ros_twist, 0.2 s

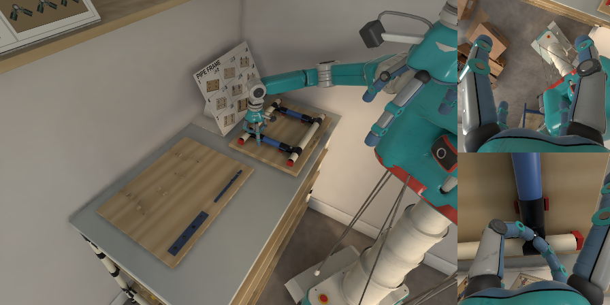R 252 -630 850, -3 6 -100, 93 -36 -5, 4, tips 0 -9 111, 96 0 108, 0 8 111, -96 0 108. L 417 -17 1390, 0 0 -100, 0 -100 0, 126, tips 0 73 123, 73 0 123, 0 -73 123, -73 0 123. Base. Camera 770 129 1616, -33 -64 -70, -89 45 0

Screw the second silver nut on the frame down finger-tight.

right_twist: {linear: {x: -0.002, y: -0.002, z: 0.012}, angular: {x: 0.00, y: 0.00, z: 0.09}}
right_gripper: {position: 0.020}
right_thumb: {thumb_x: 0.000, thumb_y: -0.023, thumb_z: -0.002}
right_index: {index_x: 0.000, index_y: 0.000, index_z: 0.000}
right_middle: {middle_x: 0.000, middle_y: 0.026, middle_z: -0.003}
right_ring: {ring_x: 0.000, ring_y: 0.000, ring_z: 0.000}
left_twist: {linear: {x: 0.000, y: 0.000, z: 0.000}, angular: {x: 0.00, y: 0.00, z: 0.00}}
left_gripper: {position: 0.126}
left_thumb: {thumb_x: 0.000, thumb_y: 0.000, thumb_z: 0.000}
left_index: {index_x: 0.000, index_y: 0.000, index_z: 0.000}
left_middle: {middle_x: 0.000, middle_y: 0.000, middle_z: 0.000}
left_ring: {ring_x: 0.000, ring_y: 0.000, ring_z: 0.000}
cmd_vel: {linear: {x: 0.000, y: 0.000}, angular: {z: 0.00}}
